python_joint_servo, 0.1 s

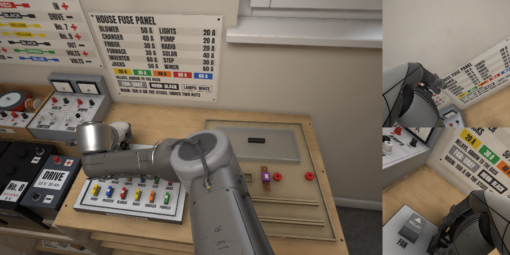R joints 72 11 -96 68 35 -65 101, 723 86 62, 3 -1 -100, 99 -11 3, 22, tips 15 31 134, 26 69 135, 7 70 135, -11 47 60. L joints 98 41 -48 93 69 -105 66, 688 71 619, 0 0 -100, -100 0 0, 104, tips 9 10 133, 25 -112 135, 7 -113 135, -11 -113 131. Torso joints 834. Base. Camera 257 -187 711, 65 4 -76, 2 -100 -3
right.servo_j([1.249, 0.190, -1.668, 1.191, 0.606, -1.129, 1.769])
right.gripper.move(0.022)
right.move_thumb(0.015, 0.031, 0.134)
right.move_index(0.026, 0.069, 0.135)
right.move_middle(0.007, 0.070, 0.135)
right.move_ring(-0.011, 0.047, 0.060)
left.servo_j([1.708, 0.720, -0.844, 1.631, 1.210, -1.841, 1.145])
left.gripper.move(0.104)
left.move_thumb(0.009, 0.010, 0.133)
left.move_index(0.025, -0.112, 0.135)
left.move_middle(0.007, -0.113, 0.135)
left.move_ring(-0.011, -0.113, 0.131)
torso.move(0.834)
base.move(0.000, 0.000, 0.000)

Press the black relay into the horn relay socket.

right.servo_j([1.244, 0.185, -1.670, 1.178, 0.603, -1.122, 1.769])
right.gripper.move(0.007)
right.move_thumb(0.018, 0.064, 0.121)
right.move_index(0.024, 0.053, 0.130)
right.move_middle(0.006, 0.053, 0.129)
right.move_ring(-0.011, 0.046, 0.061)
left.servo_j([1.708, 0.719, -0.844, 1.629, 1.209, -1.839, 1.144])
